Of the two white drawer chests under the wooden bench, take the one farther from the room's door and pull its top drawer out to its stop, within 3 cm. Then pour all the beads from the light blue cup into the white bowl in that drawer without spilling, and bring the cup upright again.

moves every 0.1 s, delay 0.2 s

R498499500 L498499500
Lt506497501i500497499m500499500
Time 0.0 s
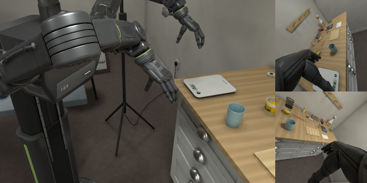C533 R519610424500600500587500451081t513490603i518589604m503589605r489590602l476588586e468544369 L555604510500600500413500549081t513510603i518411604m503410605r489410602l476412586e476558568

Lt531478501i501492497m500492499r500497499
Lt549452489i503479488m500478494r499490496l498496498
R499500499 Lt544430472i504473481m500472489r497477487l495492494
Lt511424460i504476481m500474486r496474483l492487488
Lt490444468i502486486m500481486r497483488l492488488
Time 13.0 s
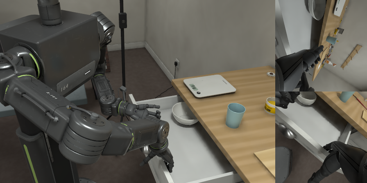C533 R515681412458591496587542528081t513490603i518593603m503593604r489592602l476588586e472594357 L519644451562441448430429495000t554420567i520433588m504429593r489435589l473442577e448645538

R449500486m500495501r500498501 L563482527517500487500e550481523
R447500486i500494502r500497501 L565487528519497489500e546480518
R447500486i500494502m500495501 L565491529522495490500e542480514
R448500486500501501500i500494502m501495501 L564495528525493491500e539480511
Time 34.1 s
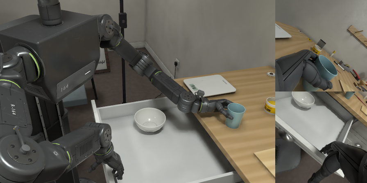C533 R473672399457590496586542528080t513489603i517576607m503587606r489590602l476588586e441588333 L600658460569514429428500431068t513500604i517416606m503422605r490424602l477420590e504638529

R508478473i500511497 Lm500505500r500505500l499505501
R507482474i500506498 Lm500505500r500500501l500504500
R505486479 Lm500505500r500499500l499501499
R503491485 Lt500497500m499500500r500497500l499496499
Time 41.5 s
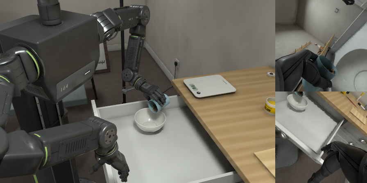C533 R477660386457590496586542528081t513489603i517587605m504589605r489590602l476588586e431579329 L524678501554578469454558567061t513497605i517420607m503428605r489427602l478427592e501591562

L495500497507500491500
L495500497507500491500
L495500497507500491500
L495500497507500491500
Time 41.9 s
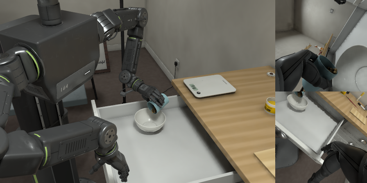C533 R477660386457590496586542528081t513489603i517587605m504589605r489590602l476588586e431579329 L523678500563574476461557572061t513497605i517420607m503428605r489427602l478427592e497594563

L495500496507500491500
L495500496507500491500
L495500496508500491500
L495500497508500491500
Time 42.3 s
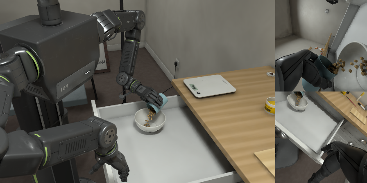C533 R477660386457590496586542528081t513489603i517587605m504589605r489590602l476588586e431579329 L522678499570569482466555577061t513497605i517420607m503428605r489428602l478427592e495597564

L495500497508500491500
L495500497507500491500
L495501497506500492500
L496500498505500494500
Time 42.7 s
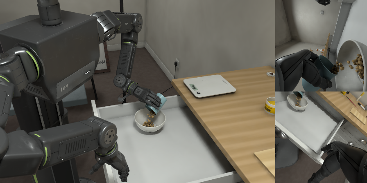C533 R477660386457590496586542528081t513489603i517587605m504589605r489590602l476588586e431579329 L521678498578561489473550582061t513497605i517420607m503427605r489428602l478427592e491601565

L497500499504500496500
hold
hold
hold
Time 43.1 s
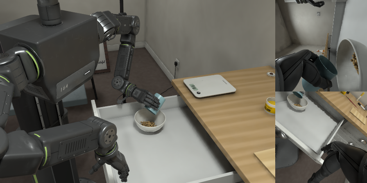C533 R477660386457590496586542528081t513489603i517587605m504589605r489590602l476588586e431579329 L520678498582556492476547585061t513497605i517420607m503427605r489428602l478427592e490603565

hold
hold
hold
hold
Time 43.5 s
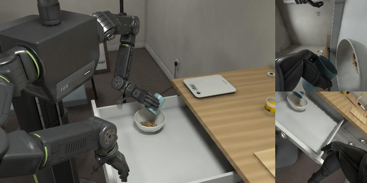C533 R477660386457590496586542528081t513489603i517587605m504589605r489590602l476588586e431579329 L520678498583556493476547585061t513497605i517420607m503427605r489428602l478427592e490603565

L500499500498500502500
L501499502495500505500
L504498504490500511500
L506497506485500517500
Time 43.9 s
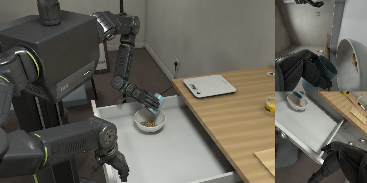C533 R477660386457590496586542528081t513489603i517587605m504589605r489590602l476588586e431579329 L520678498582556492476547585061t513497605i517420607m503427605r489428602l478427592e490603565

L509497508481500523500
L511497509478500526500
L512496511477500528500
L513496511476500529500
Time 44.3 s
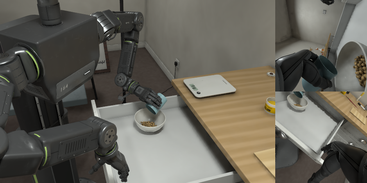C533 R477660386457590496586542528081t513489603i517587605m504589605r489590602l476588586e431579329 L522678499571568482467555577061t513497605i517420607m503427605r489428602l478427592e495597564

L513494512476500530500
L514493512475499530500
L514490512476499529500
L514487511476499529500
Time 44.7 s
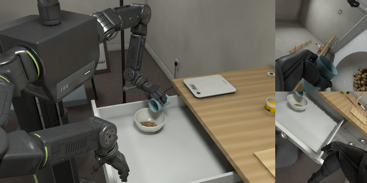C533 R477660386457590496586542528081t513489603i517587605m504589605r489590602l476588586e431579329 L526677502544580460447559561061t513497605i517420607m503427605r489428602l478427592e503587561

L515482509476498527500
L517478504476496526500
L521474497476492521500e511488492
L525469488477487517500e508489493
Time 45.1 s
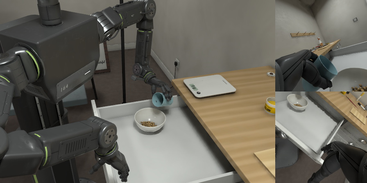C533 R477660386457590496586542528081t513489603i517587605m504589605r489590602l476588586e431579329 L531672506513574434424550541061t513497605i517420607m503427605r489427602l478427592e508580558

L529465480479482512500e508487493
L533462474480479509500
L535463470481477507500
L538467468481477507500
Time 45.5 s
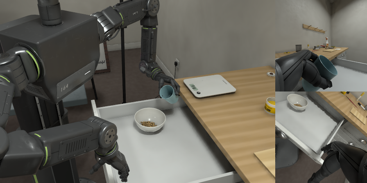C533 R477660387457590496586542528081t513489603i517587605m504589605r489590602l476588586e431579329 L539662502510559420411542519061t513497605i517420607m503427605r489427602l478427592e511577556

L541475467482478506500
L545484466483478506500
L549493466484478506500
L553499467484479506500
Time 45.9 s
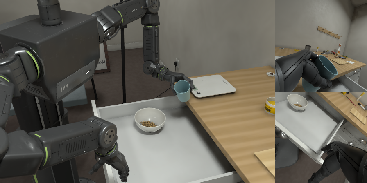C533 R477660386457590496586542528081t513489603i517587605m504589605r489590602l476588586e431579329 L555650489531539413407533482061t513497605i517420607m503427605r489427602l478427592e508581558

L554502466484480506500
L554503464484481505500
L553504461485481506500
L551506461486482506500
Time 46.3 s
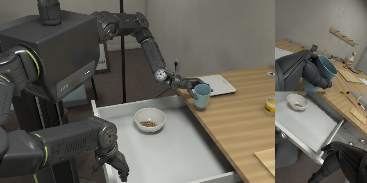C533 R477659387457590496586542528081t513489603i517587605m504589605r489590602l476588586e431579329 L572649479548527416412521457061t513497605i517420607m503427605r489427602l478427592e498606560

L546509465488484505500
L538512471491487504500
L527515478494492503500
L517517485497495502500
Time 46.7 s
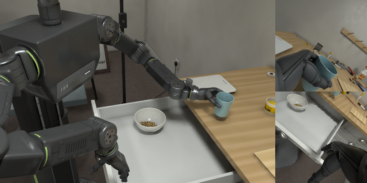C533 R477660386457590496586542528081t513489603i517587605m504589605r489590602l476588586e431579329 L593651466565515426424504435061t513497605i517420607m503427605r489427602l478427592e502634537

L509516492
L504513496
L501508498
L500505499
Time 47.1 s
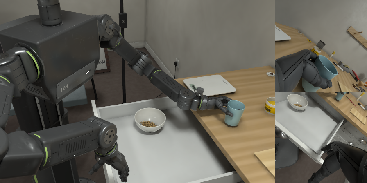C533 R477660386457590496586542528081t513489603i517587605m504589605r489590602l476588586e431579329 L600656461569514429428500430061t513497605i517420607m503427605r489427602l478427592e503638529

hold
hold
hold
Lt500493500i500501500m500503500l500499500
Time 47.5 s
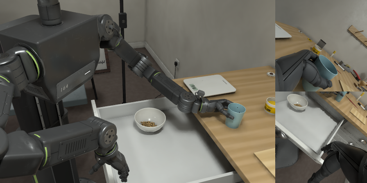C533 R477660386457590496586542528081t513489603i517587605m504589605r489590602l476588586e431579329 L600658460569514429428500430061t514497605i517420607m503427605r489427602l478427592e503639528

Lt501500500i500499500m499500500r499500500l500499500
Lt500501500m500499500r500499500
Lt500501500i500498500m500498500r500498500l500498500
Lt499502500m500497500r500497500l500498499
Lt499502500m500497500r500496500l500497499
Lt499508500i500496499m500490500r500490500l499490496
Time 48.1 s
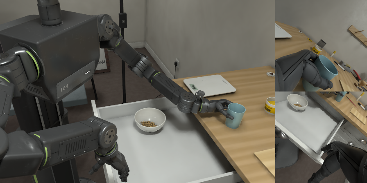C533 R477660386457590496586542528081t513489603i517587605m504589605r489590602l476588586e431579329 L600659460569514429428500430064t514500605i517419607m503426605r489426602l478426592e503640528

Li500493498m500489500r500489500l499491497
Li500493498l499493497
Li500495499l500495498
Li500497499
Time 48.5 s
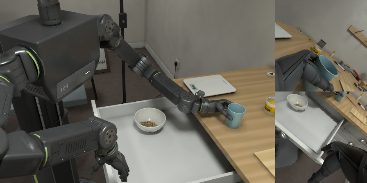C533 R477660386457590496586542528081t513489603i517587605m504589605r489590602l476588586e431579329 L600659460569514429428500430079t513507604i517415606m503415606r489416602l477418589e503640528

hold
hold
L497497502i501500500
L495494504i500502501
L491489509
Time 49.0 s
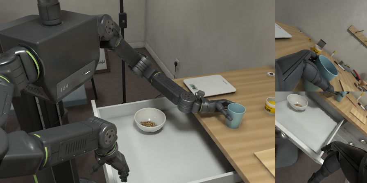C533 R477660386457590496586542528081t513489603i517587605m504589605r489590602l476588586e431579329 L600659460569514429428500430081t513508604i518412605m503413605r489414602l477416588e503639528

L488483512
L484477516e498484526
L482471518
L480465520
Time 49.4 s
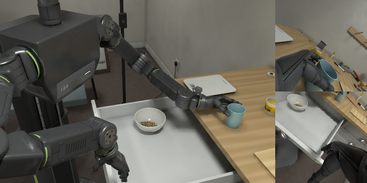C533 R477660386457590496586542528081t513489603i517587605m504589605r489590602l476588586e431579329 L597654464569514429429500430081t513508604i518414605m503413605r489414602l477416588e502636534

L480461520
L480460519
L482463517
L486470513
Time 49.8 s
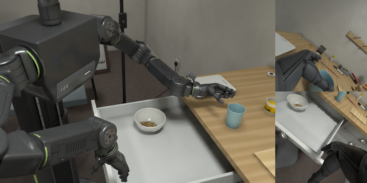C533 R477660386457590496586542528081t513489603i517587605m504589605r489590602l476588586e431579329 L590641471569514429429500430081t513508604i518414605m503413605r489414602l477416588e501626546

L490479509
L494488505
hold
hold
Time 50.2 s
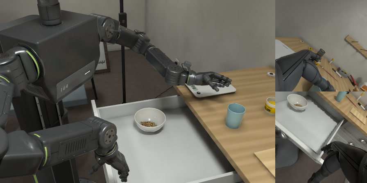C533 R477660386457590496586542528081t513489603i517587605m504589605r489590602l476588586e431579329 L586633475569514429428500430081t513508604i518414605m503413605r489414602l477416588e501618552

hold
hold
hold
hold
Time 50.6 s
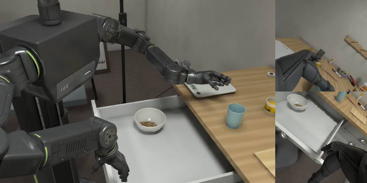C533 R477660386457590496586542528081t513489603i517587605m504589605r489590602l476588586e431579329 L586633475569514429428500430081t513508604i518414605m503413605r489414602l477416588e501618552

hold
hold
hold
hold
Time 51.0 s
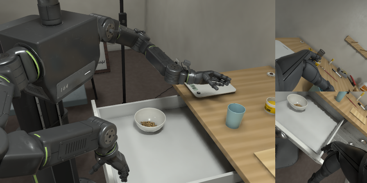C533 R477660386457590496586542528081t513489603i517587605m504589605r489590602l476588586e431579329 L586633475569514429428500430081t513508604i518414605m503413605r489414602l477416588e501618552

done
